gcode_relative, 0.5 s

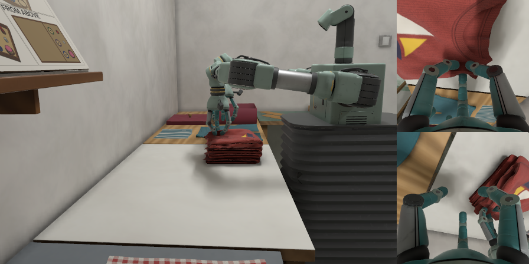R 463 -186 135, 1 14 -99, -3 99 14, 65, tips 0 -41 147, 35 20 146, -35 20 146. L 488 -61 98, -1 0 -100, 81 59 0, 16, tips 0 15 147, 14 -8 147, -14 -9 147. Base. Camera 494 1299 368, 5 -98 -20, -100 -5 -2

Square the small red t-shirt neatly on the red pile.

T1 G91 G1 X0.0 Y0.0 Z0.0 A0.0 B0.0 C0.0 S66.0
T2 G91 G1 X0.3 Y-1.9 Z-0.6 A0.0 B0.0 C0.0 S0.0
T2 M100 (thumb) 0.0 -8.0 -0.6
T2 M100 (index) -4.5 3.0 0.5
T2 M100 (middle) 6.3 3.7 -0.2
